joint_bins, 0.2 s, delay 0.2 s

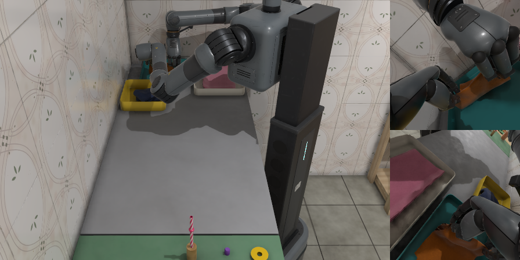R joints 63 36 -61 78 86 -86 -81, 604 -106 901, 25 -29 -92, -60 70 -38, 0, tips 16 45 120, 24 57 124, 6 57 124, -13 53 121. L joints 40 22 -41 78 51 -36 -10, 694 -25 899, 26 -28 -92, -61 70 -38, 0, tips 17 -41 122, 24 -55 124, 6 -55 124, -13 -50 121. Torso joints 689. Base. Camera -612 1156 1734, 54 -62 -58, -75 -66 0

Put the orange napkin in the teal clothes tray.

123 124 128 127 130 131 127 0 128 128 128 128 128 128 128 128 128 128 128 128 124 131 126 131 126 123 130 0 128 128 128 128 128 128 128 128 128 128 128 128 128 128 128 128
